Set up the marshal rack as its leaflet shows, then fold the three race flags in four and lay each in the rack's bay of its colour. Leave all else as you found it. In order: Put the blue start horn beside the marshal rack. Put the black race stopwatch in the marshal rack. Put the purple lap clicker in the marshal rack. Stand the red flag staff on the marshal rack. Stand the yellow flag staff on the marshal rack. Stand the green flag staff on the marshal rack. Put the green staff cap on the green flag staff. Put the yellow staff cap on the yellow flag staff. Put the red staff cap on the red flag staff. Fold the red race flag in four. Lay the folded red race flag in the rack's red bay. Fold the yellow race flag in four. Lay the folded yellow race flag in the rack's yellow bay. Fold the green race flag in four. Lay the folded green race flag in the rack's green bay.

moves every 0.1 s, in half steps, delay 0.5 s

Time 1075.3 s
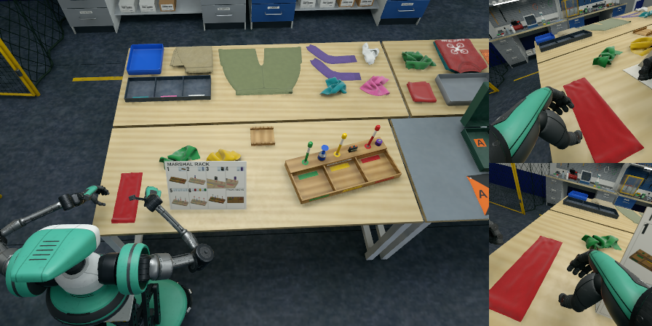C558 R371903445458591501502500600048t515515625i521578626m504579625r488579622l472581610e450881362 L315903446542591499498500400048t515485624i521422626m504422626r488422622l473419610e224856372

Lt500513501i497485501m501522485r500517492l501510499
Lt500522500i495478499m502532465r501534474l504530489
Lt500522498i495480497m502527459r502533456l506541467
Lt500515497i497487497m501513469r502521458l504530454
Lr501505472l501511465
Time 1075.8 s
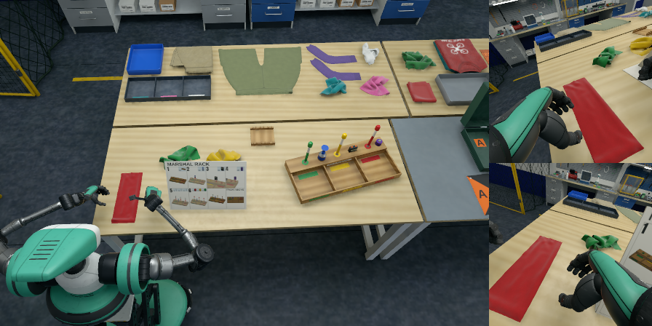C558 R371903445458591501502500600048t515515625i521578626m504579625r488579622l472581610e450881362 L316903446542591499498500400048t515485624i521422626m504422625r488422622l473419610e225856372

Lm500501494r501501491l501501484
Lm500499495r500500495l501500495
Ll501500498
Rt500496501i499506501m500493497r500497499
Rt500487501i497515501m501476484r500482492l502490499 Ll500499499
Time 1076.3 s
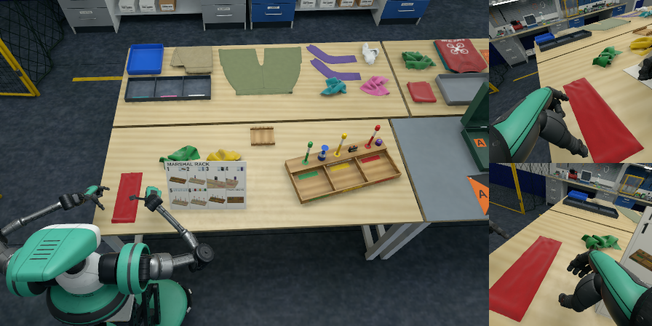C558 R371903445458591501502500600048t515515625i521578626m504579625r488579622l472581610e450881362 L316903446542591499498500400070t515510624i515395624m506457580r490460575l479463570e225856372

Rt500478500i495520500m502467464r501466474l505468488 Lr500499499
Rt500478498i495520497m502475458r502467456l507458466
Rt500485497i497513497m501489467r501480457l505472456 Ll500500499
Rr501494474l501490465
Rr501499488l500500482
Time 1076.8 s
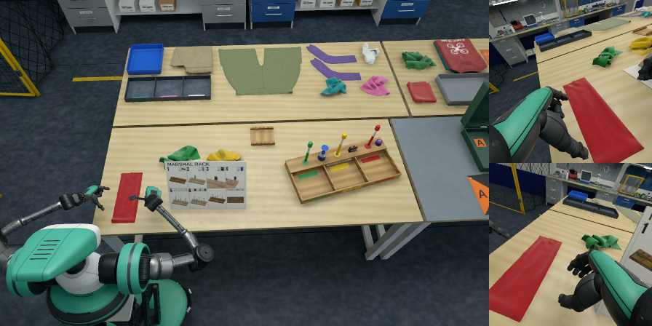C558 R371903445458591501502500600050t515513625i521582627m504574623r488577621l472581610e450881362 L316903446542591499498500400072t515512623i515394624m506456574r490460567l479462561e225856372

Rm500500498
Rr500501497
hold
hold
hold
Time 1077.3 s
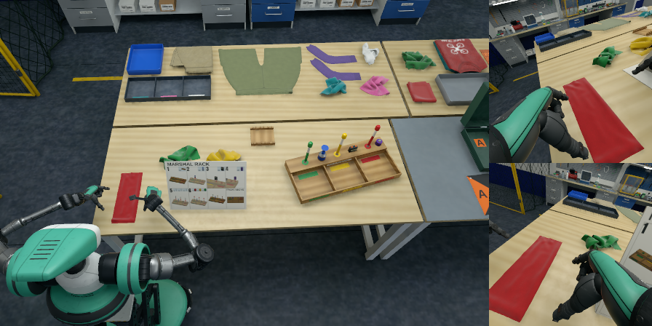C558 R371903445458591501502500600071t515489623i516605624m506544576r490540570l478539564e450881362 L316903446542591499498500400072t515512623i515394624m506456574r490460566l479461560e225856372

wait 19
R478512513500498500500t500506502i499497501 L506512512t500494502i499503501
R457526527t500509501i499492501 L509526524500498500500t500491502i499507502
R443534537500498500500t500509501i499488501 L511534530500496500500t500491501i500511501
R443532539500498500500t500508500i500489500 L511534530500496500500t500492500i500512501
R443532537500496500500t500509500i500489500 L511532530500496500500t500490500i500511500
R443532535t500512500i500495500 L511530532500496500500t500488500i500512500
R443534535502498500500t500512500i500492500 L509530534t500487500i500511500
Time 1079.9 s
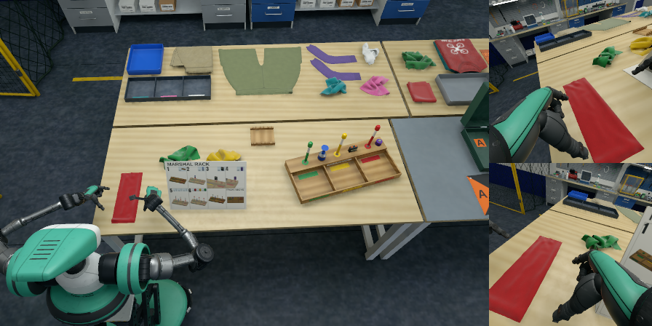C558 R370903446458591501501500600070t515489623i515604624m506544574r490540567l478539560e449882363 L316904447542591499498501400071t515511623i515395624m506456574r490460566l479461560e225857373

R447532535502498500500t500511500i500495500 L509532532500496500500t500498500i501500500
R463532525t500504500 L507530522t501490499i501509499m500500499r500500499l500500499
R482526514t500503500i500495500 L508528512t500499500i500503500m501500500r500501500l501500500
R492524506t500498500i500499500 L508524506t500497500i500505500r500500501l501500500
R494524506t501507499i501492499m500500499r500500499l500501498 L510524504t500498500i500503500r500500501
